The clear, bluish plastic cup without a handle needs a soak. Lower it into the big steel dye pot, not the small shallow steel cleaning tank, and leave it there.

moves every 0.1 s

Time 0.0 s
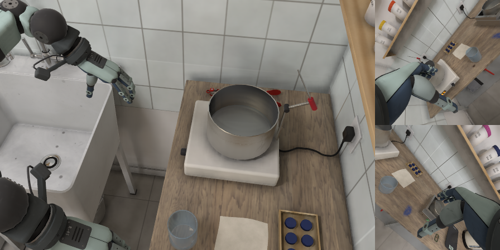C552 R462647298500600499599500485081t513490603i518589604m503590605r489590602e385618265 L452647389499600500401499514081t513510603i518411604m503411605r489410602e384609350

R498500499 L499499499
L501502496t500497501i500503501m500504500r500504500
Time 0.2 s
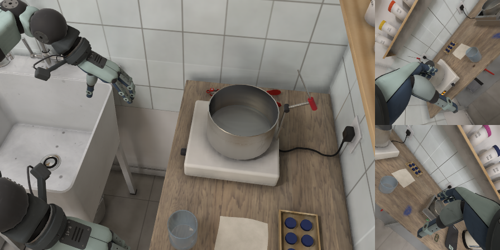C552 R462647298500600499599500485081t513490603i518589604m503590605r489590602e385618265 L452647389499600500401499514081t513510603i518411604m503411605r489410602e384609350

L504506491500501499500t500493501i500507501m500507500r500507500
L508510485500503499500t500490501i500510501m500510500r500510500
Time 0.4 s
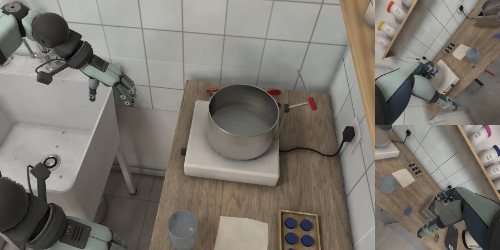C552 R461647298500600499599500485081t513490603i518589604m503590605r489590602e385618265 L454649387500600500401500515077t513506604i518416606m503415605r490415602e385609349

R499499498 L510513482500503499500t500489500i500511500m500511500r500511500
L511516481500503499500t500489500i500510500m500511500r500511500
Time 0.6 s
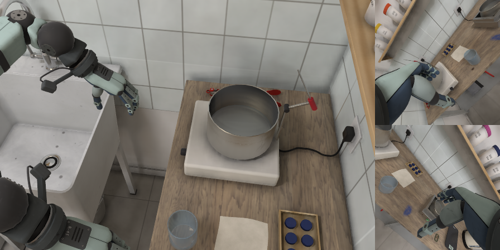C552 R462647297500600499599500485081t513490603i518589604m503590605r489590602e385618265 L456652383500600500401500517063t513499605i518423605m503422605r490422602e387610346

L511518480499504498500t500499500i500500499m500501500r500506500
L513520478499504498500t500489500i500506500m500504500r500506500
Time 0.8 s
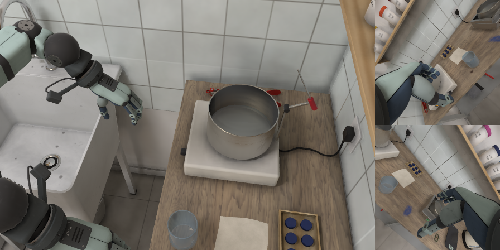C552 R462647297500600499599500485081t513490603i518589604m503590605r489590602e385618265 L459655380501600499402501520057t513496605i518426605m503426605r490426602e389610343

L515521476500504498500t500497500i500501500m500502500r500501500
L516523475500504498500t500496500i500505500m500505500r500503500
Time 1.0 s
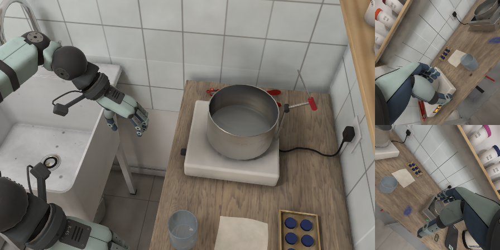C552 R462647298500600499599500485081t513490603i518589604m503590605r489590602e385618265 L463661373503600499403503523051t513491605i518428605m503427605r490428602e391612339

L516525476499505498500t500496500i500504500m500502500
L515526475499505498500t501483498i500511499m500505499
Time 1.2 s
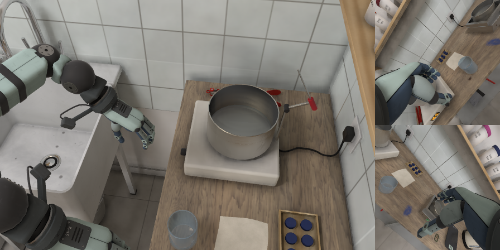C552 R462647297500600499599500485081t513490603i518589604m503590605r489590602e385618265 L467667368504600498404504527048t513490605i518430605m503428605r490429602e394613336

L513526473500505498500t500499500i500501500m500501500
L513526473500505498500t500504500m500501500
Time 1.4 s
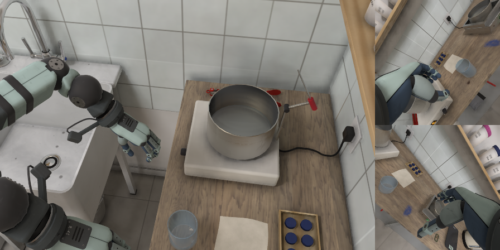C552 R462647298500600499599500485081t513490603i518589604m503590605r489590602e385618265 L469671364505600498405505529037t513482604i518435605m504431605r490430602e397615333

L515527475499505498500
L516528477499504498500e513507495
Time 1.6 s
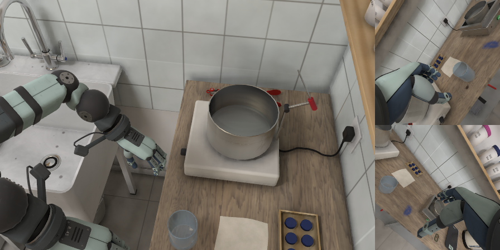C552 R462647297500600499599500485081t513490603i518589604m503590605r489590602e385618265 L474679357506600497406507534047t513490605i518431605m503430605r490430602e400617330

L515527478499504498500e511507496
L513526479500505498500
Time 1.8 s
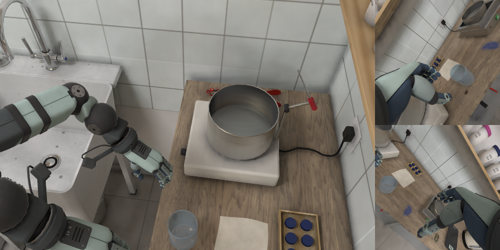C552 R462647298500600499599500485081t513490603i518589604m503590605r489590602e385618265 L477685353508600496407509537048t513491605i518431605m503430605r490430602e402618330

L513525480500505498500
L512525482499504498500e514508500
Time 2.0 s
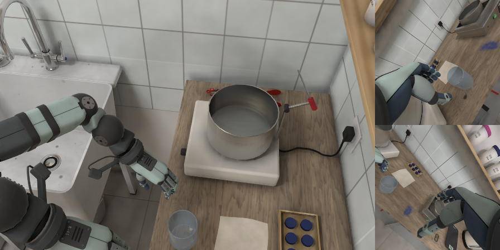C552 R462647297500600499599500485081t513490603i518589604m503590605r489590602e385618265 L480691349509600495409510540048t513491605i518431605m503430605r490430602e405621328

L511526484499504498500e512506505
L509526487500504498500e511505506
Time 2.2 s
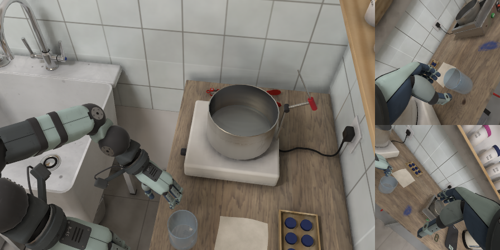C552 R462647297500600499599500485081t513490603i518589604m503590605r489590602e385618265 L482695346509599495410511542048t513491605i518431605m503430605r490430602e408622329

L506524489500503498500e510505507
L504522490499503498500e510505507
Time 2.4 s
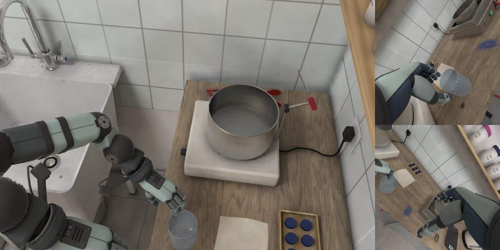C552 R462647298500600499599500485081t513490603i518589604m503590605r489590602e385618265 L484701344510599494411512544048t513491605i518431605m503430605r490430602e410623331

L502519493
L501512496500501499500
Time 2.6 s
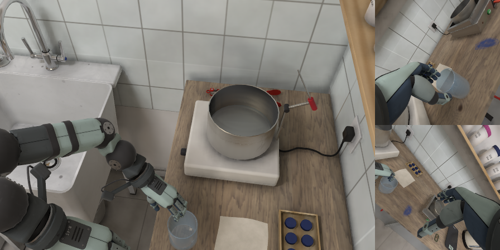C552 R462647298500600499599500485081t513490603i518589604m503590605r489590602e385618265 L485706342511599493412513546048t513491605i518431605m503430605r490430602e412624332

hold
hold
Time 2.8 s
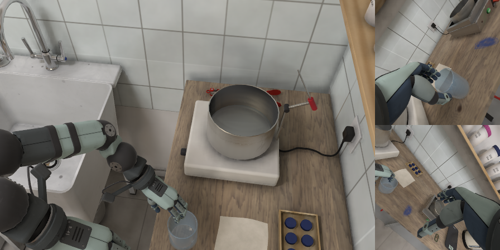C552 R462647297500600499599500485081t513490603i518589604m503590605r489590602e385618265 L485707342512599494412513546048t513491605i518431605m503430605r490430602e413625332

hold
hold
hold
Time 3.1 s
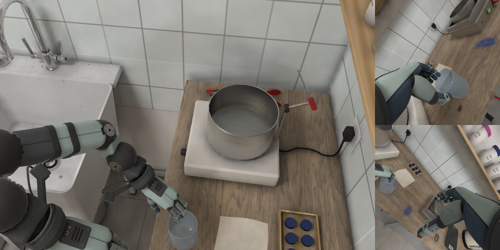C552 R462647297500600499599500485081t513490603i518589604m503590605r489590602e385618265 L485706342512599494412513546048t513491605i518431605m503430605r490430602e413625332

L498498499
hold
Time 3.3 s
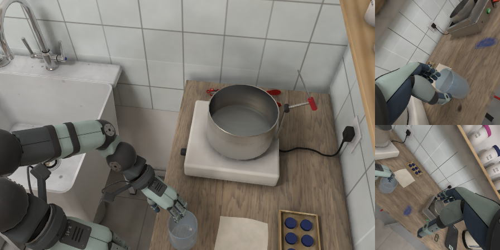C552 R462647297500600499599500485081t513490603i518589604m503590605r489590602e385618265 L485706342512599494412513546048t513491605i518431605m503430605r490430602e413624332

hold
hold
L499502499
